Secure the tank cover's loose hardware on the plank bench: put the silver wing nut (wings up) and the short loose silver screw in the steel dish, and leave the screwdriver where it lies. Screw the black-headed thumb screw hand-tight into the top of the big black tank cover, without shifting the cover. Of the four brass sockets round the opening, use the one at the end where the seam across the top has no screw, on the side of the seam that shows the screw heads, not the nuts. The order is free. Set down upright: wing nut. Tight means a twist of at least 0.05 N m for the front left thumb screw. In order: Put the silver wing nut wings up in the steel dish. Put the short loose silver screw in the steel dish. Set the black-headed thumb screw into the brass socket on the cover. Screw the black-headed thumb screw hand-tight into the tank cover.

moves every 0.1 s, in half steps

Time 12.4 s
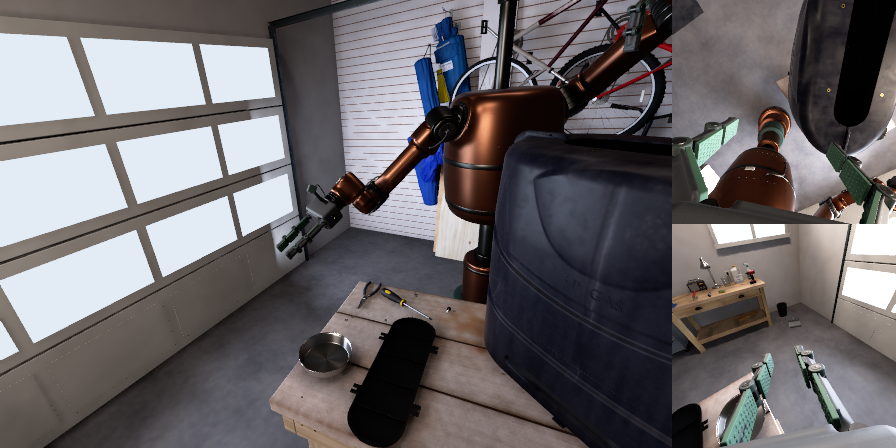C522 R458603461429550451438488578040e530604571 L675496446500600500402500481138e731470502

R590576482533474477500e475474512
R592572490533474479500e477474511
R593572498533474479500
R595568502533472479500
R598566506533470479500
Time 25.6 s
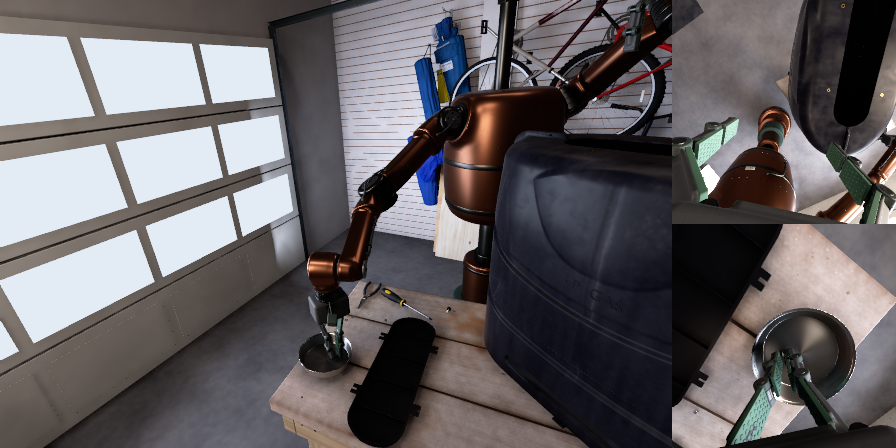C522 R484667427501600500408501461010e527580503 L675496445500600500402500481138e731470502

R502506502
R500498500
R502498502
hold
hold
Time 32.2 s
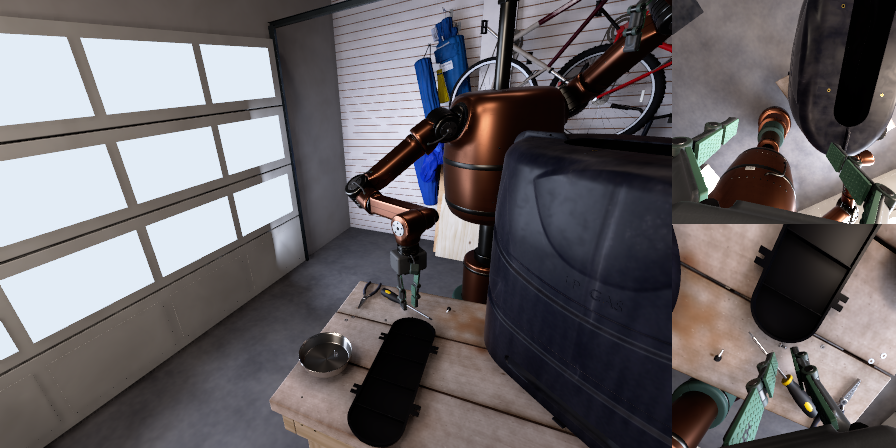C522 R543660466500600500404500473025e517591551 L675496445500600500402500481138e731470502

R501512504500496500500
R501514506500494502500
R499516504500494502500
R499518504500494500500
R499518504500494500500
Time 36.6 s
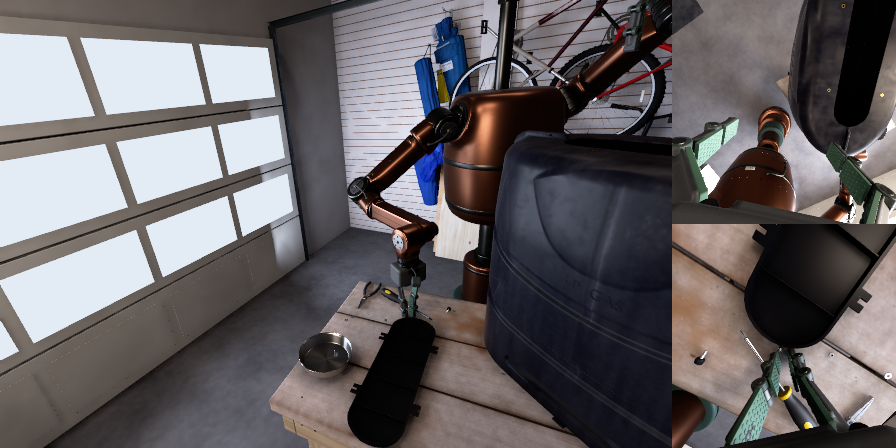C522 R543671467500600501406500466015e519594552 L675496446500600500402500481138e731470502

hold
hold
hold
hold
hold
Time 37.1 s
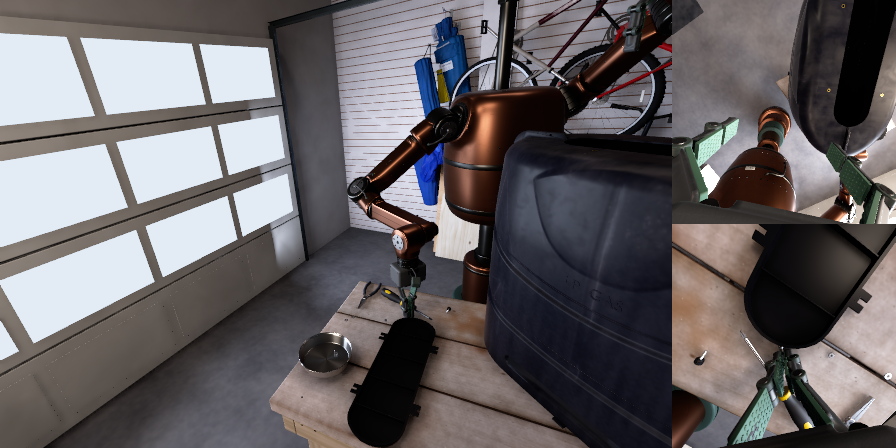C522 R543671467500600501406500466003e519594552 L675496445500600500402500481138e731470502

hold
hold
hold
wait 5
R500492502
R500484502
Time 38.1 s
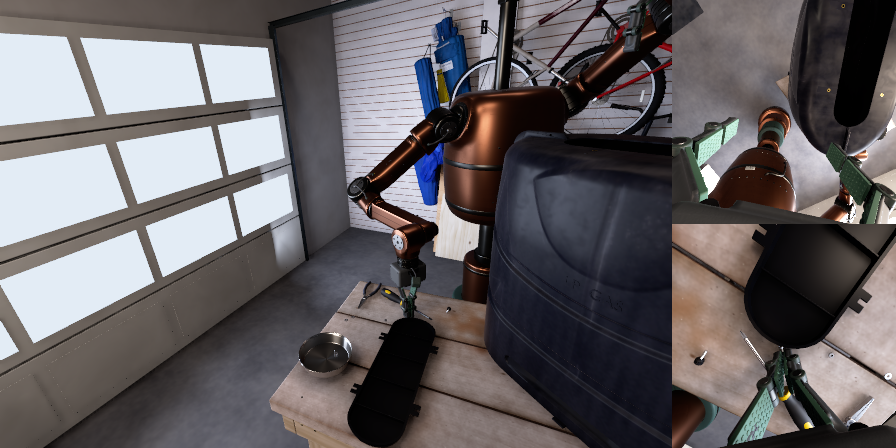C522 R543671467500600501406500466003e519594552 L675496445500600500402500481138e731470502

R500474502
R500466500
R496458499
R489454496
R474448486
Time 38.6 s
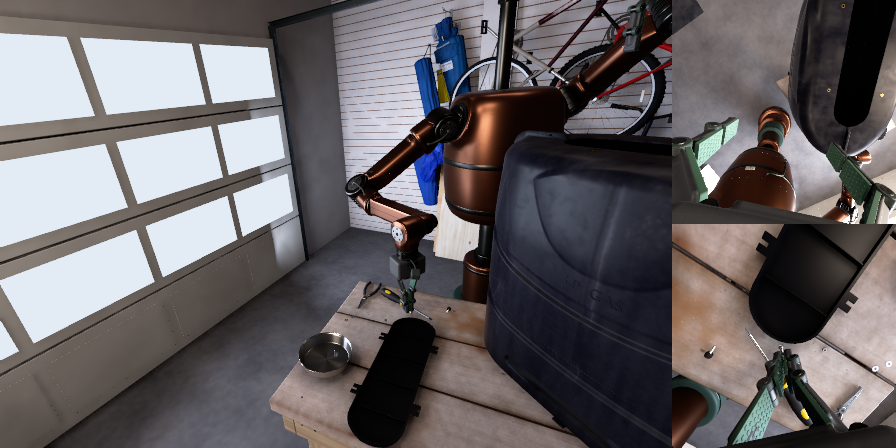C522 R543663467500600500406500466003e517591552 L675496445500600500402500481138e731470502

R456442476
R438446467
R430454464
R424464463
R421470461498500502500
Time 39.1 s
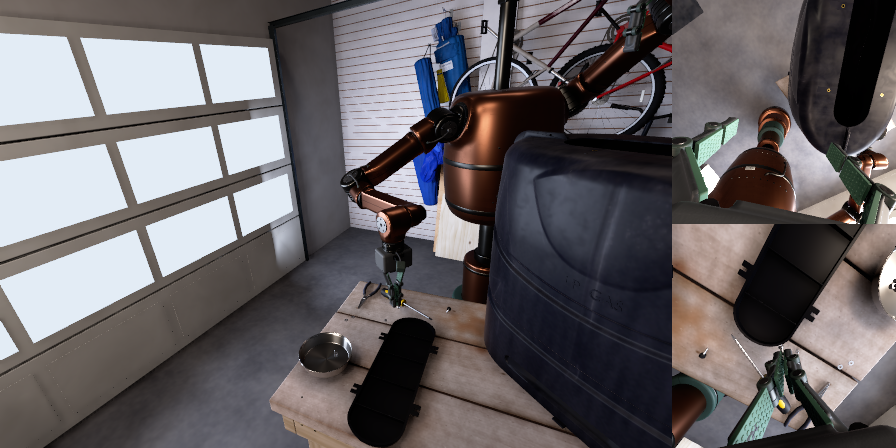C522 R530653460500600501406501466003e512584548 L675496445500600500402500481138e731470502

R419474461
R419476459
R419480458
R417484456
R417490456
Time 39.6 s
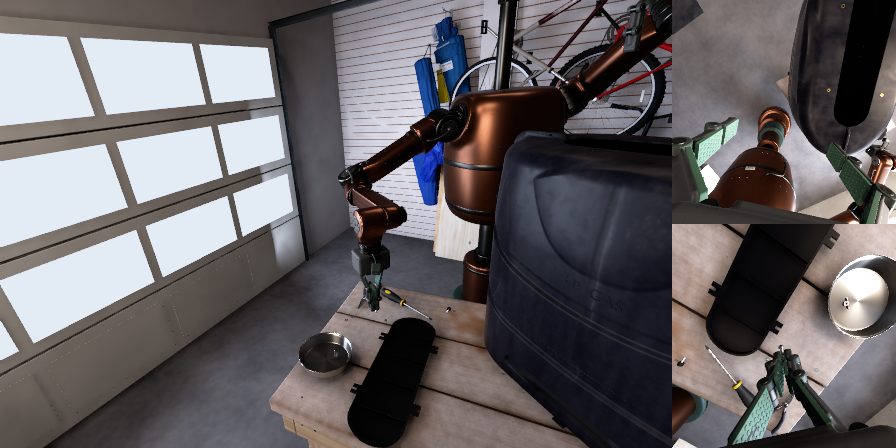C522 R513649451500600500406500466003e511579541 L675496446500600500402500481138e731470502

R415492456
R417496458
R417498458
R417502460
R417508460
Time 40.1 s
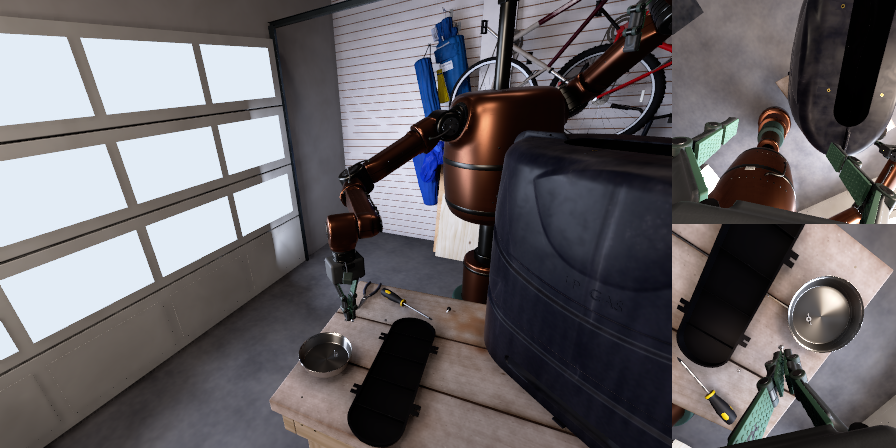C522 R494648442500600501406501466003e512575529 L675496446500600500402500481138e731470502

R417514460
R419522459
R424536463
R432546468
R452550477
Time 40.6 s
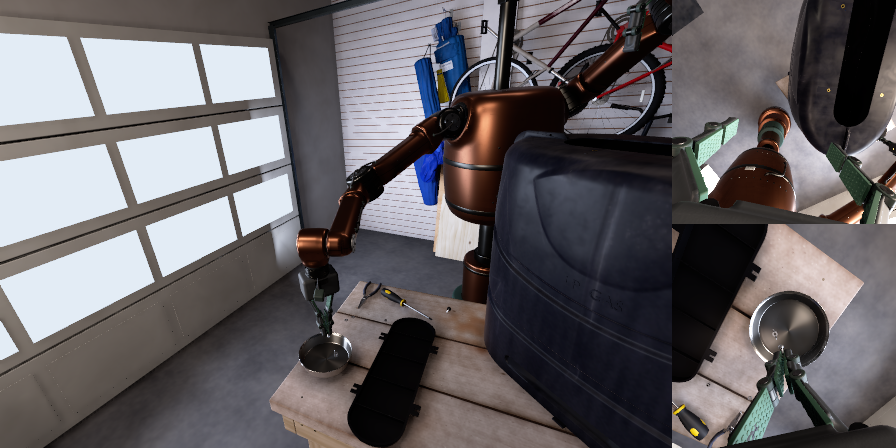C522 R477654433501600500406501466003e519574511 L675496445500600500402500481138e731470502

R472548486
R487538494
R496528499
hold
hold
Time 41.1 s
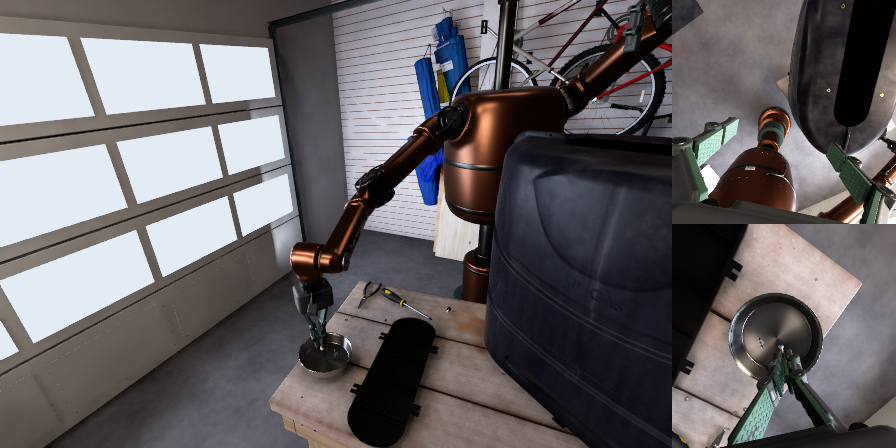C522 R473661432500600500406500466003e525575502 L675496446500600500402500481138e731470502

hold
hold
R502502500
R502508502
R502512502498500498500
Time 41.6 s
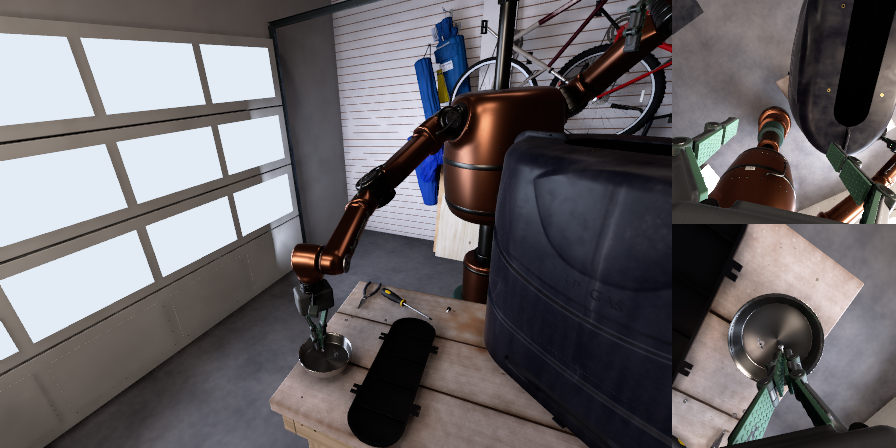C522 R474662431499600500406499466003e525576502 L675496446500600500402500481138e731470502

R502514502
R502514502
R502514500
R502512500
R502512500
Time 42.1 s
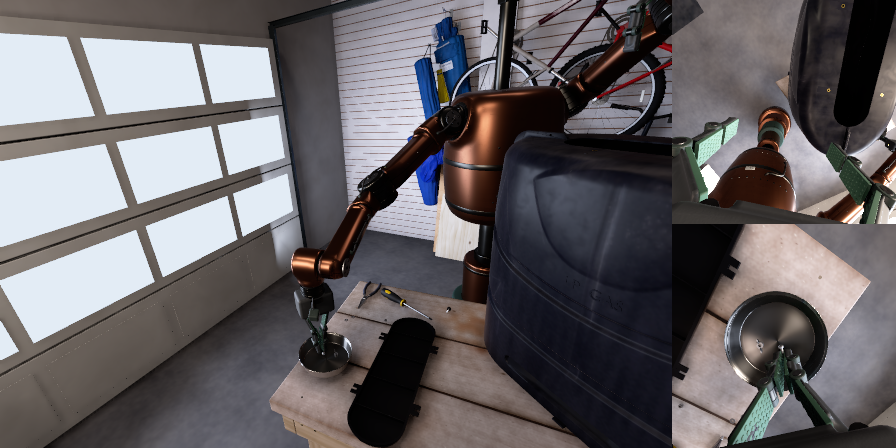C522 R474666431500600499406500466003e527577501 L675496445500600500402500481138e731470502

R504510499
hold
R502504500
R500504500
hold
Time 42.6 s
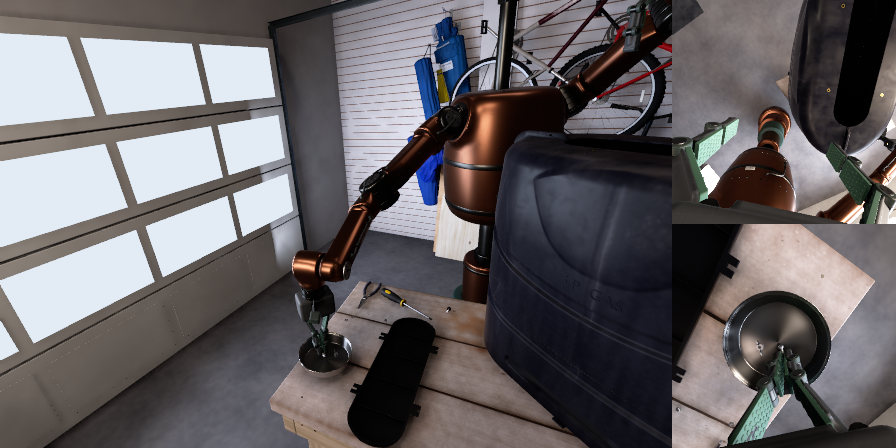C522 R474667431500600499406500466003e528577499 L675496446500600500402500481138e731470502

R500502500
hold
R500502502
hold
R500504502
R500500500
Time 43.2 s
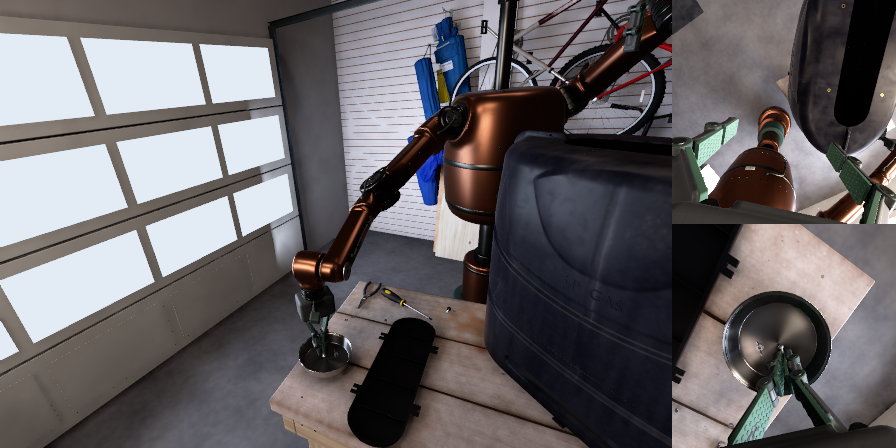C522 R474667431500600499406500466003e528577499 L675496446500600500402500481138e731470502

hold
hold
hold
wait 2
R500500502500500500514
R500498502500500500509
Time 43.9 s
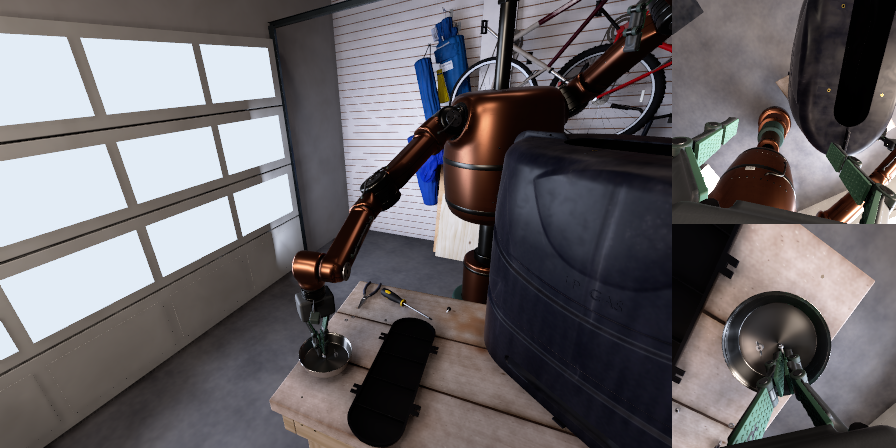C522 R474668431500600499406500466006e529577499 L675496445500600500402500481138e731470502

R500498502
hold
hold
hold
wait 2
R500498502
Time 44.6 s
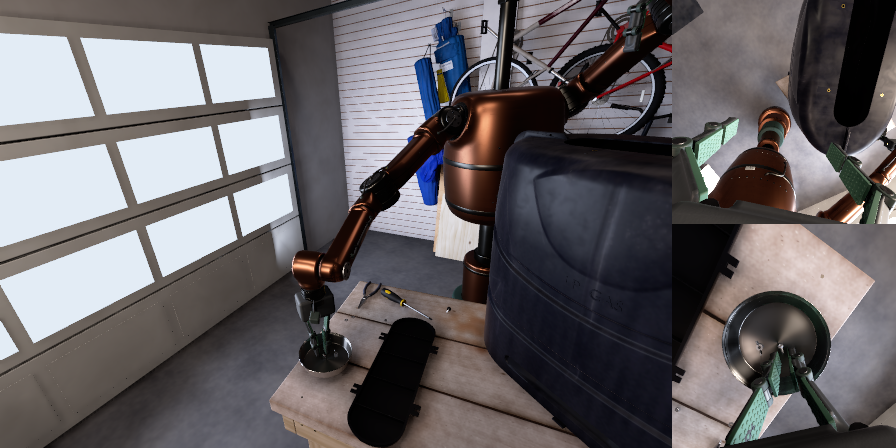C522 R474667431500600499406500466015e528577499 L675496445500600500402500481138e731470502

R500492502
R500484500
R500472500
R502462500500500500509
R502454502
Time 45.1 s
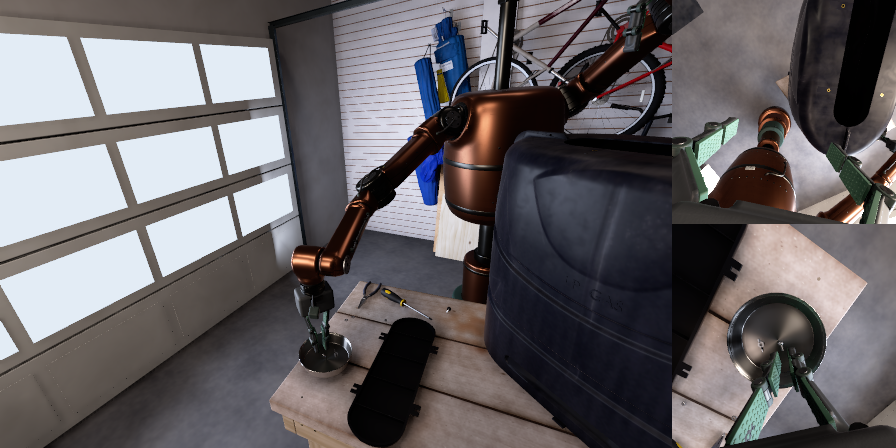C522 R474663431500600499406500466016e526576502 L675496445500600500402500481138e731470502

R502450502
R502454502
R502466502
hold
hold
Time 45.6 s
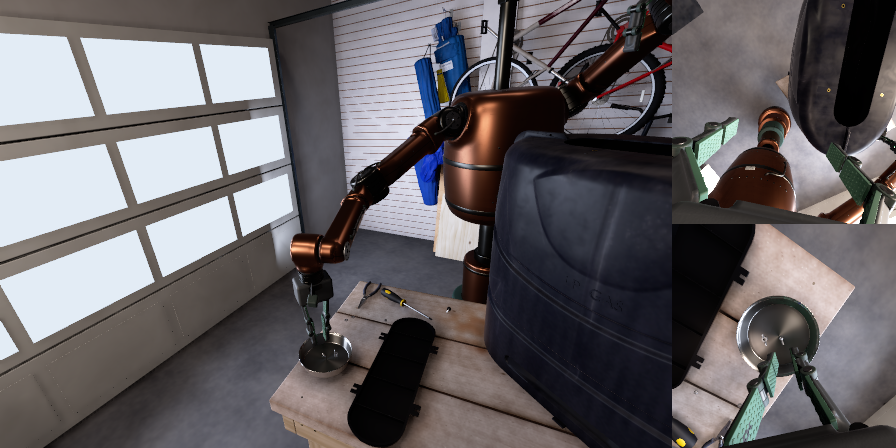C522 R474655432500600499406500466024e521574507 L675496446500600500402500481138e731470502

hold
R502494500498494502503
R502490500495486507503
R505486503494476513500
R507486507492468517500
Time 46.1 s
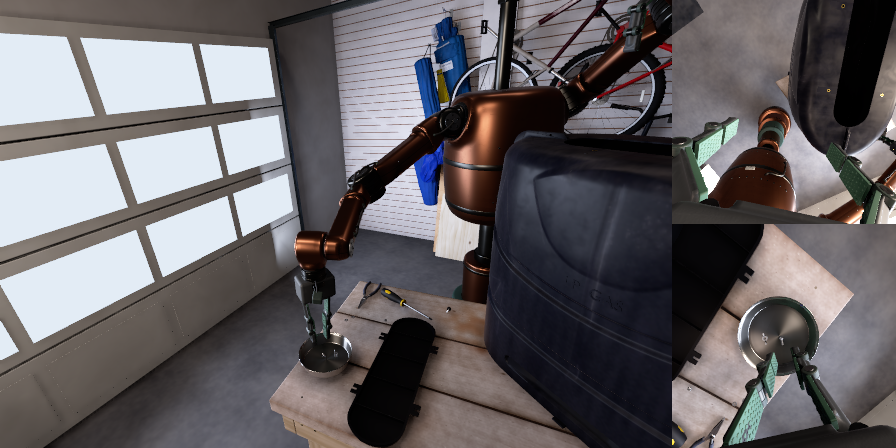C522 R474654432495600497410494458027e519575511 L675496445500600500402500481138e731470502

R513484508493464521500
R520486511495462521500
R526486514499464522500
R529488518501464522500
R531490520504464524500
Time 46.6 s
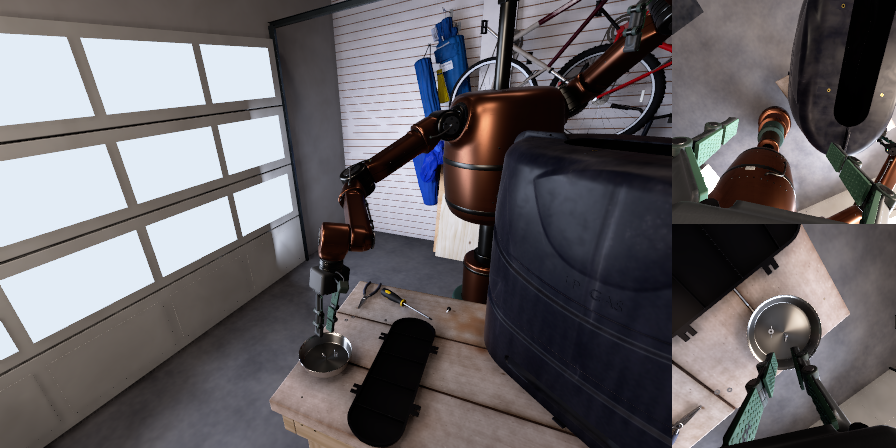C522 R479651434480598491427479435027e513574526 L675496445500600500402500481138e731470502

R532492522506464523500
R532492524506464523500
R534494525507464523500
R538496527508464525500
R540496526508466525500
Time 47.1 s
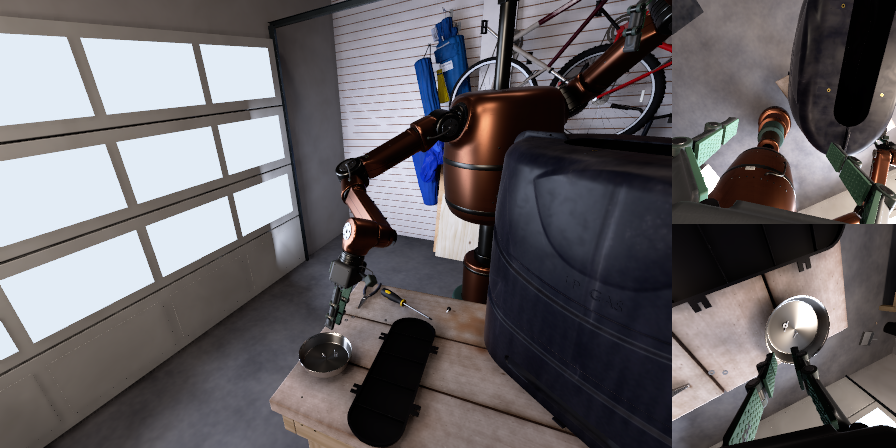C522 R486649439464593488452471417027e509571535 L675496445500600500402500481138e731470502

R544498524508466525500
R546498523508466527500
R546498523508466527500
R546496523508468527500
R548498523508468527500
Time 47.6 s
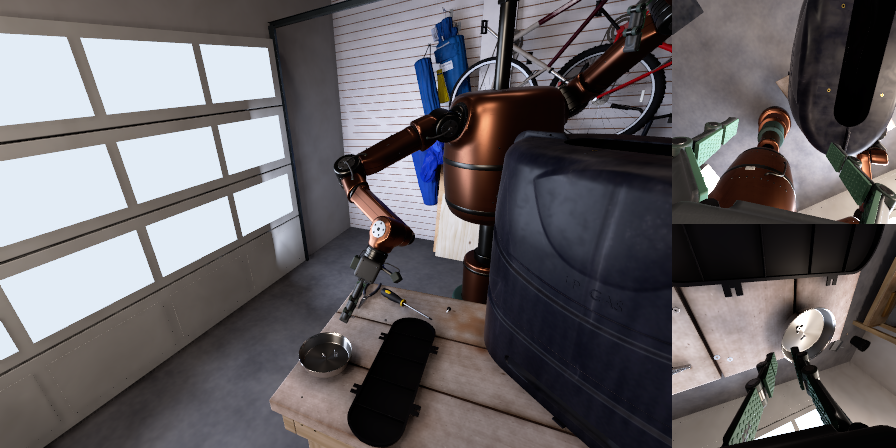C522 R496649445450585482480469407027e507569539 L675496445500600500402500481138e731470502

R552498525506468529500
R554498526504466530500
R558496526504466530500
R560496525504468528500
R564494525502468528500
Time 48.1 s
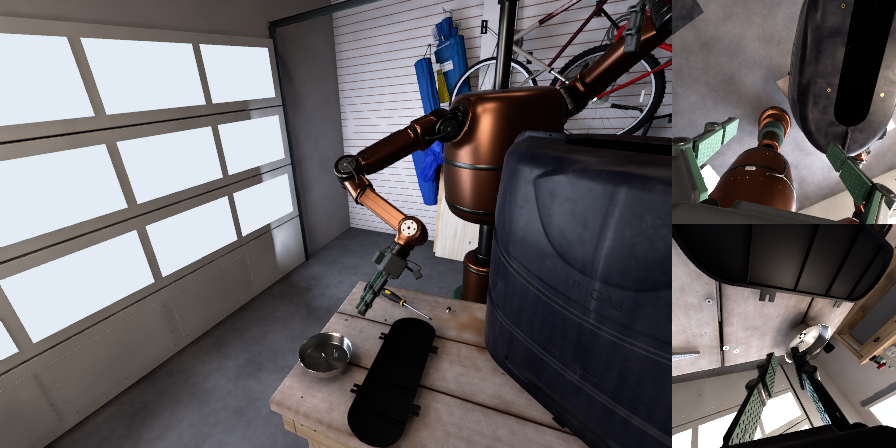C522 R508648450438573471511471405027e507570541 L675496446500600500402500481138e731470502

R568494524500468528500
R573492526498468531500
R577492527497468531500
R579494527497468531500
R583498530494468529500
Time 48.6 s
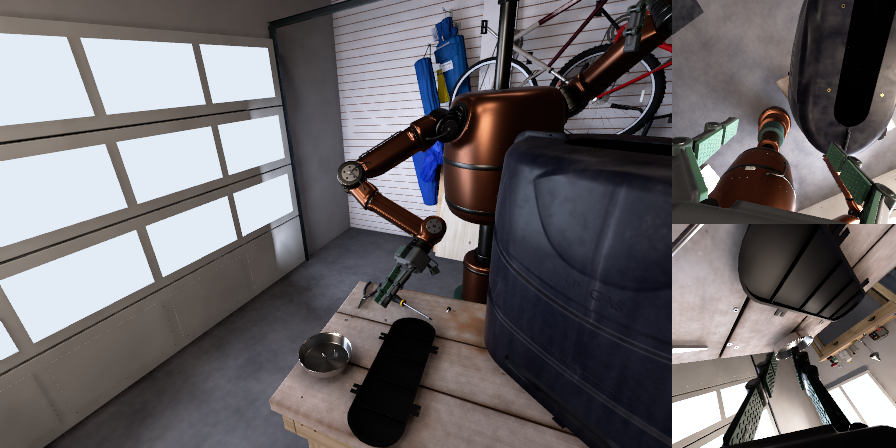C522 R524647456432557454539475411027e509575543 L675496446500600500402500481138e731470502

R588502531494468529500
R592504537492468527500
R597508538492468527500
R597512538492470526500
R596518536493470523500
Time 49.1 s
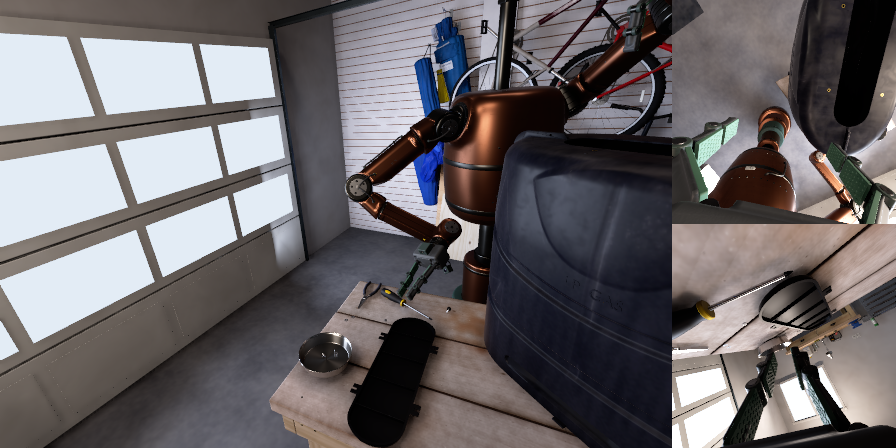C522 R544648464435541435563481425027e514587544 L675496446500600500402500481138e731470502

R594522536493472521500
R593526539495472521500
R591530539495472519500
R587534542497472519500e540552526
R585540540496474517500e541552530
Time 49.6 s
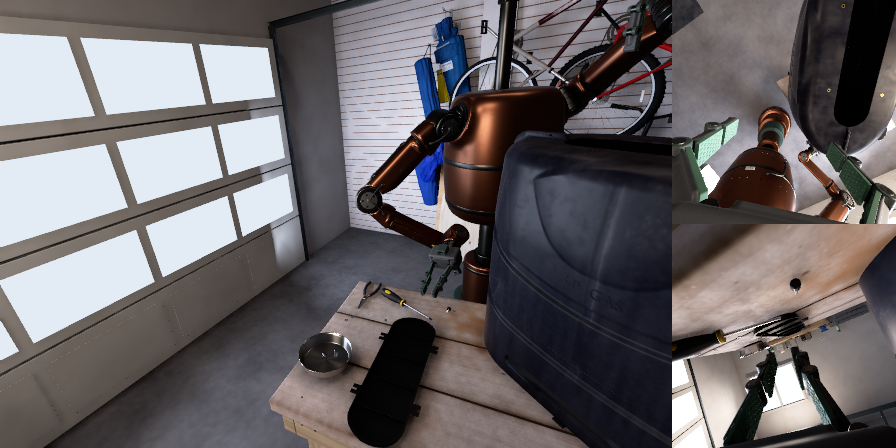C522 R563655472445529422580489440027e523599547 L675496445500600500402500481138e731470502

R583546542498474516500
R581550539500474516500
R576552537502476514500
R563548529502480512500
R548538523501484508500
